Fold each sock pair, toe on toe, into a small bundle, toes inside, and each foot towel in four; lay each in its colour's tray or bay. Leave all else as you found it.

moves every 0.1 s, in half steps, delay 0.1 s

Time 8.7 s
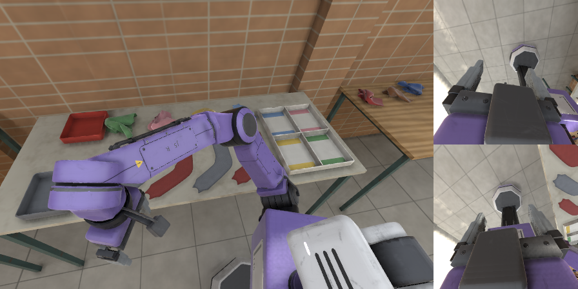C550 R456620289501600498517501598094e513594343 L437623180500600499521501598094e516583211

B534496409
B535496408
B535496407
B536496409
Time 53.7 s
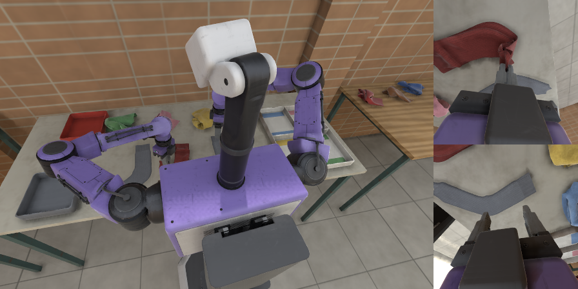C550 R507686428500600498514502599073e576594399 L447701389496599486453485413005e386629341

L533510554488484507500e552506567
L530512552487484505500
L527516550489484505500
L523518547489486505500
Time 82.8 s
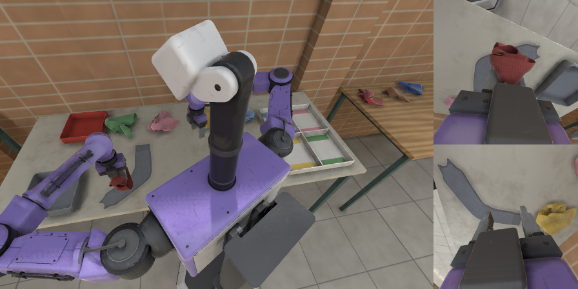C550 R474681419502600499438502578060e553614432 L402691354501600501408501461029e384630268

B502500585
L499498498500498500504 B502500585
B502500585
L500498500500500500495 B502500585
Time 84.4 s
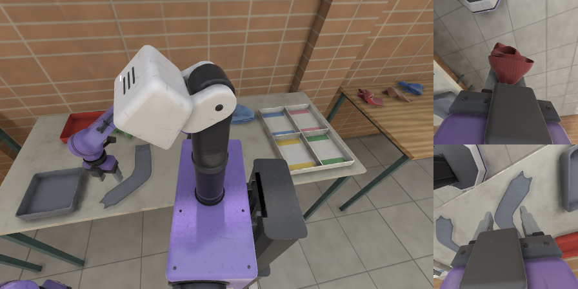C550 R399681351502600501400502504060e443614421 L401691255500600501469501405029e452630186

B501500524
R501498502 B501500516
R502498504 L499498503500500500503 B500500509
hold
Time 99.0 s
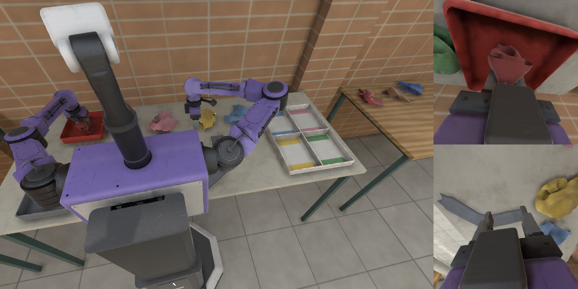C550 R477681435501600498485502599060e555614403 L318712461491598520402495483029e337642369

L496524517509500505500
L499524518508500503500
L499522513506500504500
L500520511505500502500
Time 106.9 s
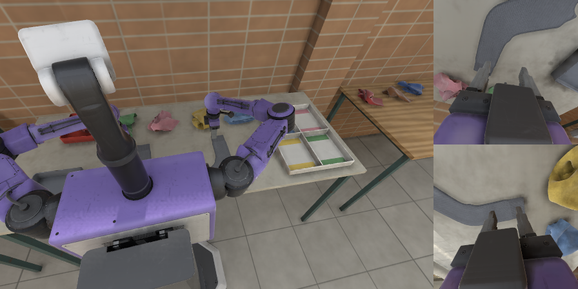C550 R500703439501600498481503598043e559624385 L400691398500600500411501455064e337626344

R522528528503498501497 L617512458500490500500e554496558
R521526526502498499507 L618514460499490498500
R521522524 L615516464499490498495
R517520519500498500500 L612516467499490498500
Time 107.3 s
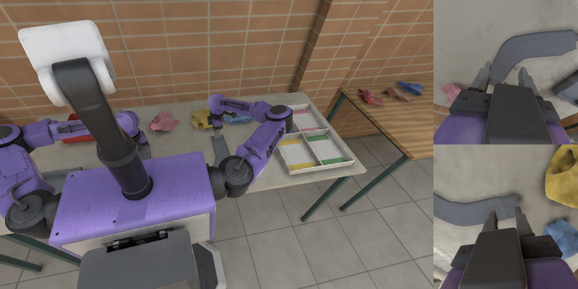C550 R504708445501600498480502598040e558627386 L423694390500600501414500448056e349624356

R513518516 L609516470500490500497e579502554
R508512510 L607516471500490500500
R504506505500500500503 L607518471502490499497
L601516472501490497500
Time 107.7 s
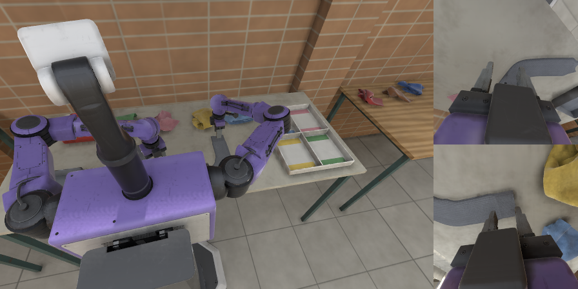C550 R507711448501600498480502598043e557628387 L442697385500600500418500443050e365624366

R500498500500500500495 L595516474501490497500e584504530
L590516476499490498500e577510525
L586518478499490498495e577514520
L582524479500492500500e576518516
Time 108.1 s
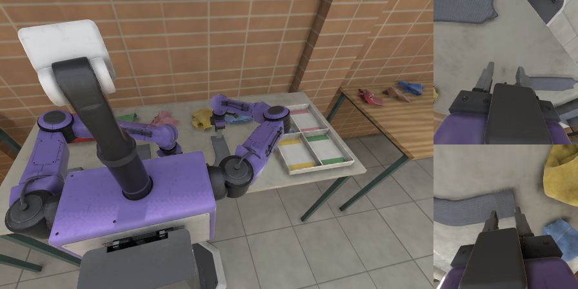C550 R507711448501600498480502598038e557629387 L457699381500600501421500439050e376624370

L579530481502492499500
L575534482502492499500
L571534484501492497495
L566532486499492498500
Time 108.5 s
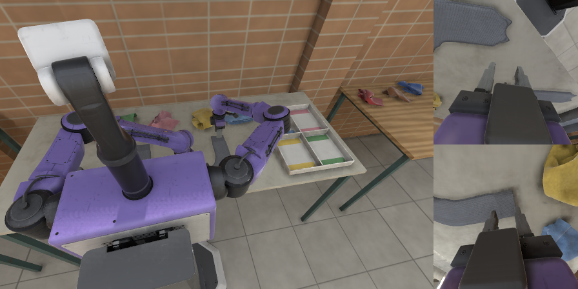C550 R507711448501600498480502598038e557628387 L471704377500600501424500435045e390627372

L559530486500492500500e558522498
Re502504499 L551528488502492499500e550524497
L541522490502492499500
L526512496
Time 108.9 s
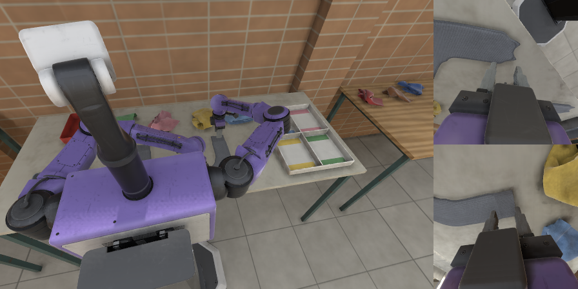C550 R507711448501600498480502598038e557629387 L483710375500600501428500431040e403632372

L512506497499498498503
hold
L500500500500500500495
hold
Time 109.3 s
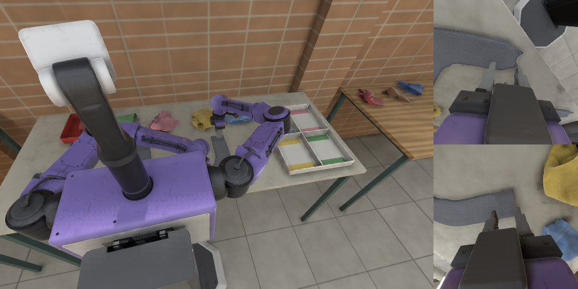C550 R507711448501600498480502598038e557629387 L485712374500600500429501429043e405633372

hold
hold
hold
R499516498 L502518499
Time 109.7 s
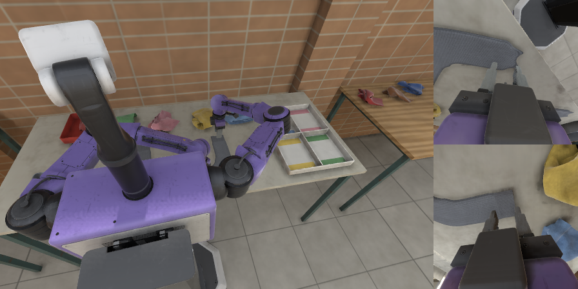C550 R507711448501600498480502598038e557629387 L485712374500600501429501429038e405632372

R500532496 L506538498
R500546496 L509550496
R501546497 L509548496e511530495
R499538498 L506538498e505528496
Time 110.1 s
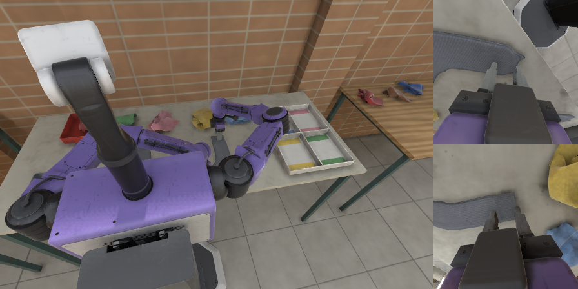C550 R507717447501600498480502598038e557630387 L487718374500600500429500429038e407635371

R498526501 L501528497
R500518500 L499516498
R500512500 L500510500
L502506499
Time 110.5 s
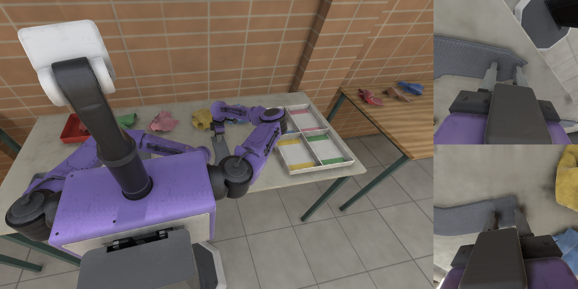C550 R507721447501600498480502598038e555632388 L487722374500600501429501429038e408639371

R500506500500500500490 L502504499500500500490
R501506497500500500490 L503504501500500500490
R501506497500500500490 L502504504500500500490
R502506495500500500492 L502504506
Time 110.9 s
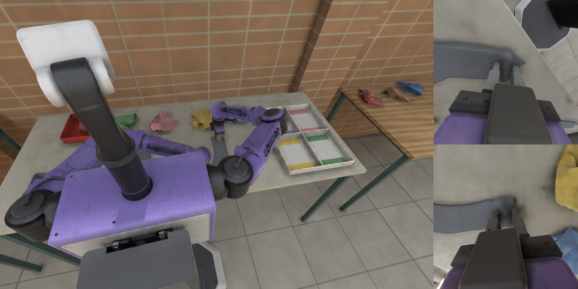C550 R507721447501600499480501598029e555632388 L487722374500600501429501429023e408639371

R501506493500500500490 L502504506498500501490
R503506492498500501493 L505504507498500501490
R503506492497500499491 L507504506500500500495
R503506492 L507504506500500500500
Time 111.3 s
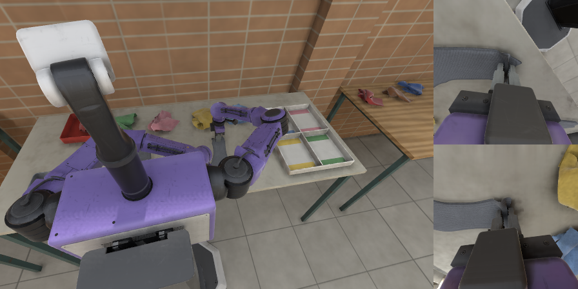C550 R507721446501600499480501598007e556632388 L488722375500600501429501429006e409639371

R503506492499500498495 L505504507500500500495
L503504507
R502506495 L502504506
hold
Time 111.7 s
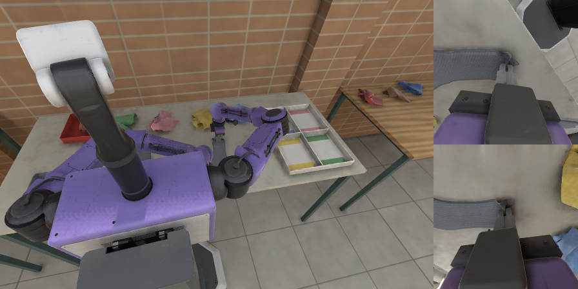C550 R507721445501600499480501598004e557632387 L489722375501600501429501429003e409639370

L502504504
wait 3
R500488496 L496486502497500499500
R498468494 L493468503497500497500
R496448495 L489446505497500497500e471474508
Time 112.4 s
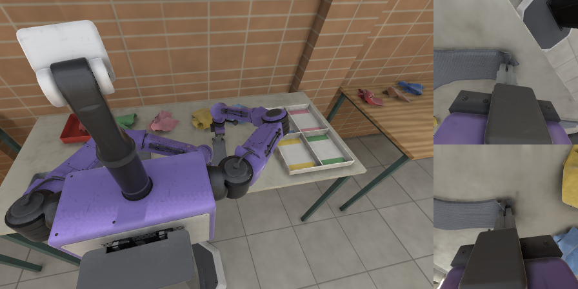C550 R507721445501600499480502598004e557632387 L489722375501600501429501429003e409639371

R491436495 L486434502497500497500e471470508
R489432494 L485430500496500495500e473468507
R488432496e508478492 L485432500494500496500e467466505
R486440497e503480497 L484438498e470470506
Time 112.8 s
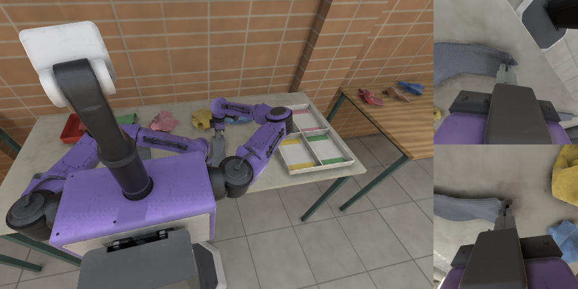C550 R506711444501600499480501598004e559628385 L487712376503600499429501429003e404634372

R483450496e501484497 L481446497495500498500
R473458492e496486502 L474456494494500496500
R463464489 L460464493494500496500
R447468487 L446470490494500496500
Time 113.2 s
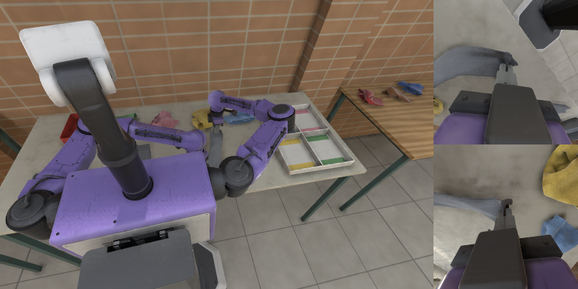C550 R503702443501600499480502598004e560625385 L483702376505600496429501429003e398629372

R433472484 L431474490494500496500
R414474481 L417476487494500496500e407492490
R403474479 L405476485494500496500
R393478477e440488533 L397478482491500495500
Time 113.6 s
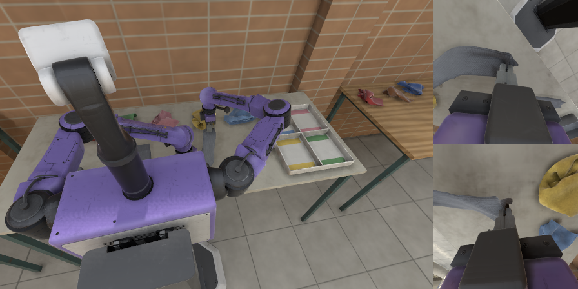C550 R492696441502600498480502598004e555621388 L473697374509599493429501429003e385626372

R388480475 L392480484492502497500
R389484472 L392484484492502497500
R391486471 L392488484494502496500e387500447
R395490472 L395494481494500496500e396508441
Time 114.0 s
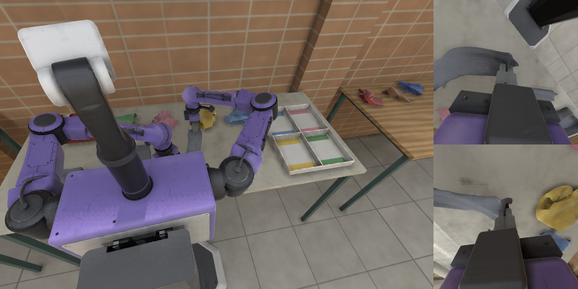C550 R471692436502600498480502598004e540618395 L452693371512599489429501430003e361625364

R399494475 L398498479492500497500e400512435
R403496475 L405502479492500497500e414512434
R408498475501498502500 L411504478492500497500e417512428
R408498475 L412502476491500495500e425512423
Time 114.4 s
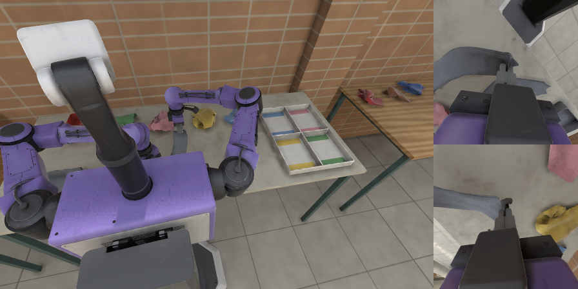C550 R455691432502600498480502598004e530617398 L437692368515598485429500429003e348627355

R408500477 L411500472491500495500e428512415
R406502476 L412504469491500495500
R406504476500498500500 L413508467491500495500
R410506476e421512498 L420510468491500495500
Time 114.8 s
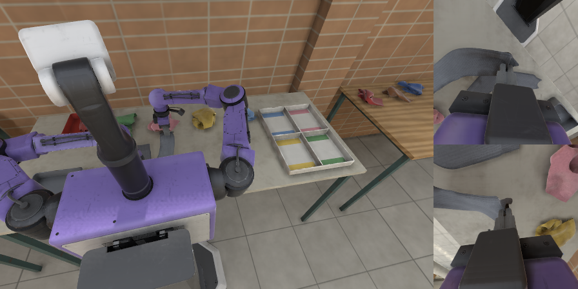C550 R437691427501600498479502598004e512617400 L419692362519596481430500429003e332629336

R415510479501496502500e425518496 L423508471491502495500
R424510479e435520494 L428506473491502495500
R432508482 L432506476491500495500
R442504485 L440504479493500494500
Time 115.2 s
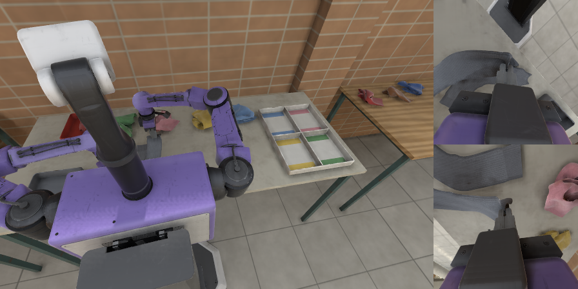C550 R424693424502600498477502597004e502619399 L408693358522595477429499429003e326630324

R452502487500498500500 L449502482493500494500
R468500491 L467500488
hold
R497500499
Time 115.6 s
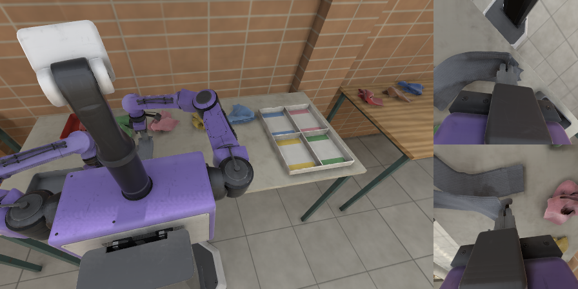C550 R415693421502600499476502597004e493621397 L398694354526593473429499429003e323631313

hold
hold
hold
hold
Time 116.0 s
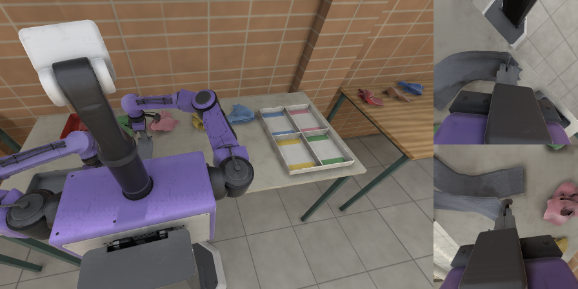C550 R414693421501600499476502597004e493621397 L398694354526593473429499429003e323631312

R500508500 L500510500
R502518499 L500522500
R502530499 L499532498
R500536500 L497538499
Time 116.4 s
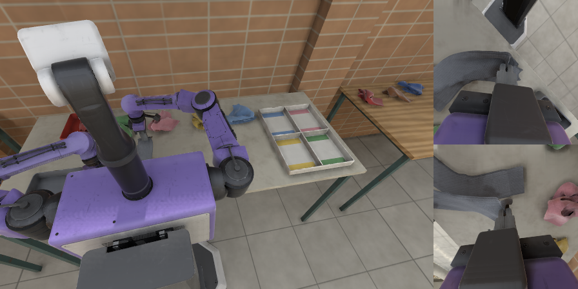C550 R414695421501600499476502597004e493622397 L398696354525593473429499429003e323632313

R498538501 L496540500
R496536502 L494538502
R491534504e490528497 L490536502503500503500
R483534507 L484534504505500507500
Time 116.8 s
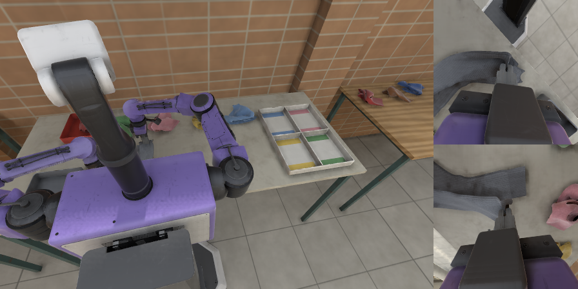C550 R414702421502600498476502597004e491625397 L397703354526593473429499429003e323633313

R471536510 L476534505508500508500e500514489
R465538514 L471534508509500507500
R466538512 L469534508510500509500
R470540510501500502500 L471536510510500509500
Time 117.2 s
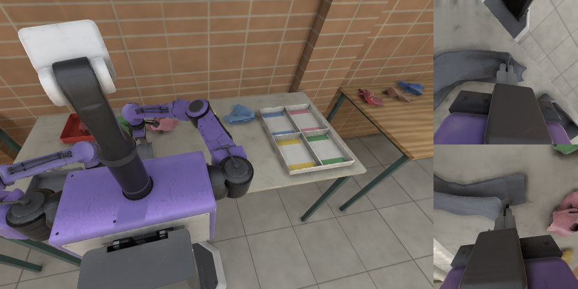C550 R409708423502600498476502597004e484632394 L393709356522595477429499429003e323635311

R477540507 L477538507511500511500
R483538505 L482538508511500511500
R486536503501500502500 L484536504510500509500
R488532503502500504500 L487534501510500509500
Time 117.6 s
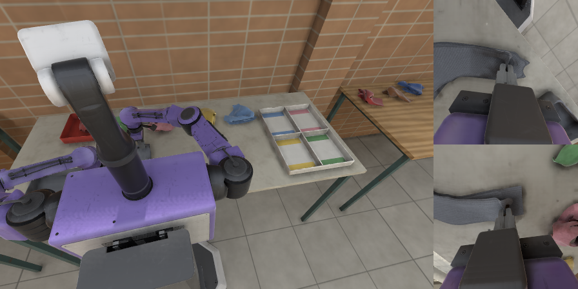C550 R405714424501600498476502597004e480636391 L389715357517597482429499429003e323636310

R489528500502500506500 L489530500509500507500
R492522501502500506500 L494524500509500507500
R496514500502500504500 L496516502
L498506501503500503500
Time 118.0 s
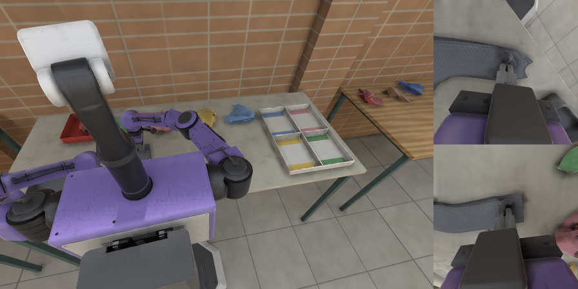C550 R403719424499600499476501597004e478639390 L387720357512598488429500429003e323637310

R500502500
L500500500
hold
hold
R500502504 L499502498
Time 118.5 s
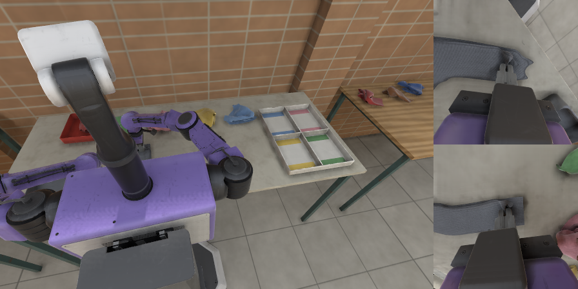C550 R403720424498600499476500597004e478640390 L387721357511599489429500429003e323638310

R499502507500500500514 L496502495500500500514
R499502509500500500508 L492502492500500500508
R497500510503500501503 L492500492500500500508
R498500512 L492500492
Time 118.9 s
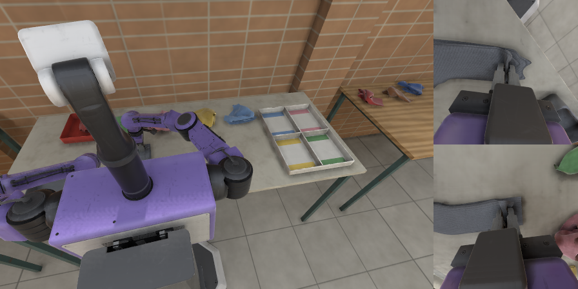C550 R403720426498600500476500597017e477640389 L386721356511599489429500429012e323637308

R499500513503500501511 L492500492500500500516
R499500513 L492500490
R498500512503500501508 L492500490500500500516
R498500512 L494502490
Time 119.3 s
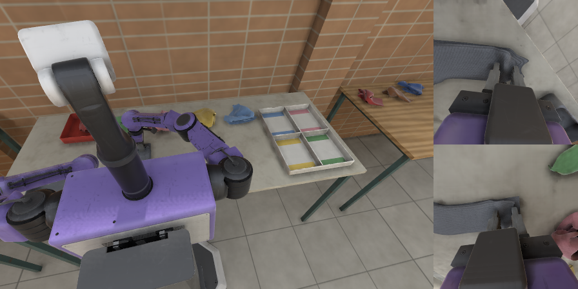C550 R403720428497600501476499597036e476641389 L384721355511599490429500429036e323637305

R499500509503500501506 L494502492498500501506
R499502507
R498500505500500500500 L498500496
R501490502 L499492498497500499500
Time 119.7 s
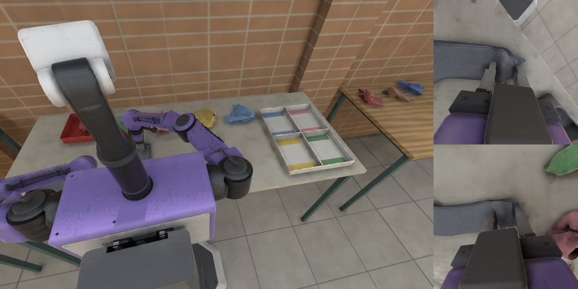C550 R403720429497600502476497597042e476641388 L384721354511599489429500429042e323637304

R504476498 L499482498497498497500
R508458492 L500466500496498495500
R510446492500500500505e531464522 L502454499494498496505
R511444491e528466521 L503452501493498494500
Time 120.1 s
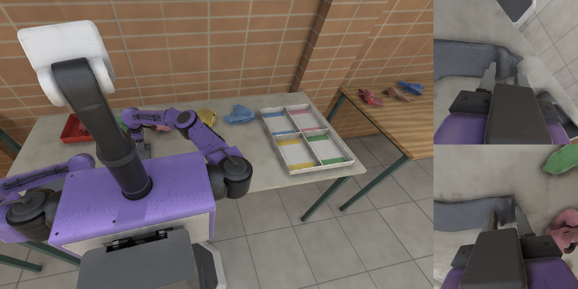C550 R403716429497600502476498597042e477639390 L384718353513598487430500429043e322636303

R511450495e526470515 L502460504494498496497
R506468498500500500497e515482509 L502476504
L501490502497500499500
hold
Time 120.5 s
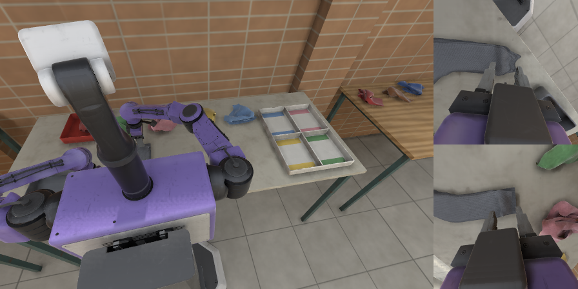C550 R405708428497600502476497597044e482633393 L384711354515598485431499428044e322634302

hold
hold
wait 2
R519494503 L505516502505500502503
R539490506499502498500 L509532505509500507496
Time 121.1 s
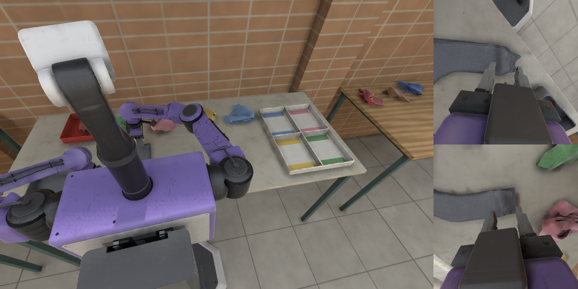C550 R405708428497600502476498597044e482633393 L384712354515598485430499428044e322634302

R559486508497502499500 L512544504513500510500
R570484508 L512544504513500510500
R578480511497502499500 L508538503512500508500
R584478511498502496500e580478521 L503530501509500507500
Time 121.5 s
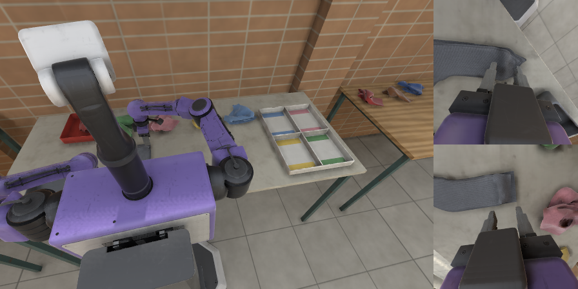C550 R415706429497600501477498597044e490629397 L386719355510599491430500428040e322636305

R590480508 L498520501508500508500
R593482510497500497500 L498512501507500506500
R593480510497502497500 L500506500
R588478509497502497503 L500506500503500501490
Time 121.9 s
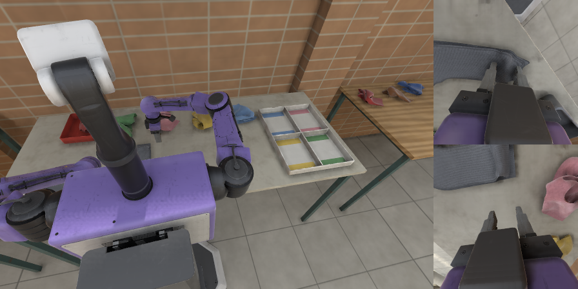C550 R430702431499600500478499598044e505625400 L386722355506600496430501428040e323637306

R579476509
R571480510497502497496e564490498 L499504498500500500490
R562484509 L499504498498500501495e500506500
R549488510 L500504500498500501490
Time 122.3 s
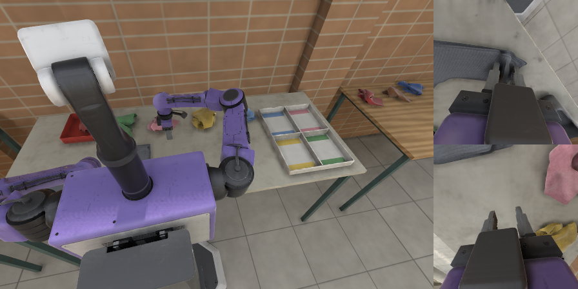C550 R445698433500600499480501598043e520621400 L386722355506600497430502428026e323637306

R533492506498500496500 L501504502
L503504501498500501493
L503504503
L502504504500500500495
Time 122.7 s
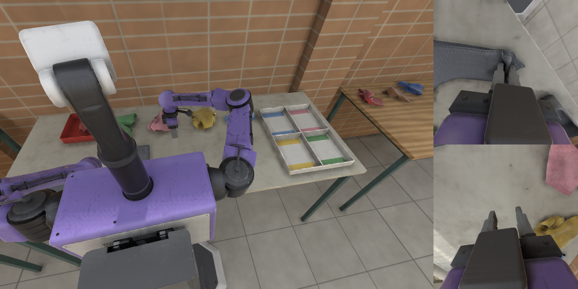C550 R449697433501600498480502598043e523620400 L386722355505600496430501428012e323638307

L502504506
hold
L502504504497500499503
R499502503
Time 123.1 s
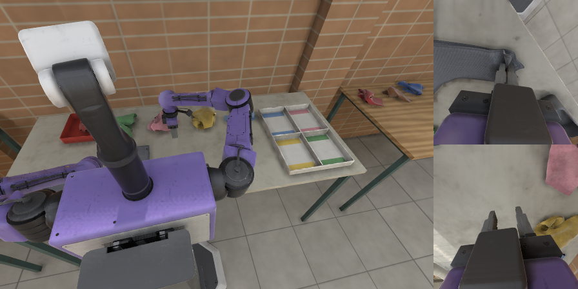C550 R449697433501600498480502598043e523620400 L386722356505600497430501428006e323638308

hold
L500504500500500500495
R500500500
hold
